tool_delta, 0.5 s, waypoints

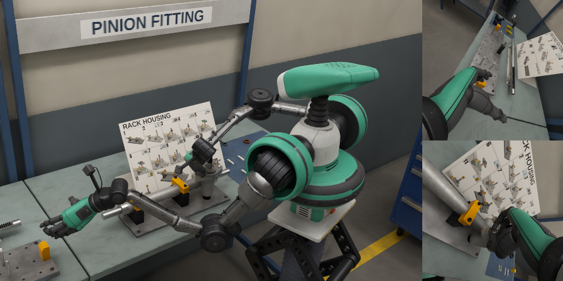R 30 951 1438, 33 91 26, -59 -2 81, 1, tips 17 35 106, 18 59 108, 6 43 70, -10 41 62, -21 40 56. L -391 928 1140, -67 48 57, 49 -30 82, 96, tips 15 12 123, 21 -106 124, 4 -106 125, -13 -107 122, -28 -104 102. Base. Camera 1091, 4 49 87, 100 -8 0

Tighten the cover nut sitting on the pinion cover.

R498497501511500524499t502511494i502489493m500500499r499500499l500500499 L500501499i500500500m500500500 B500500500
